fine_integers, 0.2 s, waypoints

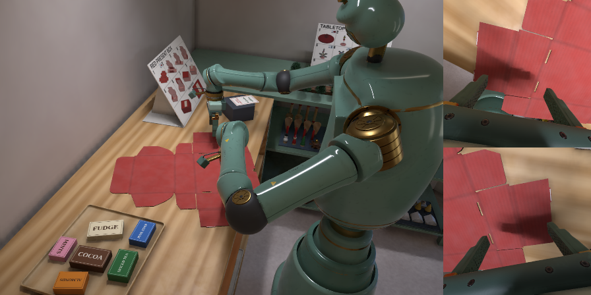R 547 -226 869, -4 11 -99, 36 -92 -12, 102. L 407 122 876, 3 -10 -99, 37 -92 10, 99. Base. Camera 255 945 1597, 17 -81 -56, -97 -25 5
54741,-22605,86890,-29729,-5605,318,10250,40688,12246,87591,29857,5771,209,9916,0,0,0

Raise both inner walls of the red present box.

56176,-26246,85695,-28098,-5297,727,6250,39226,16079,86308,28231,5453,599,6016,-3,5,-1
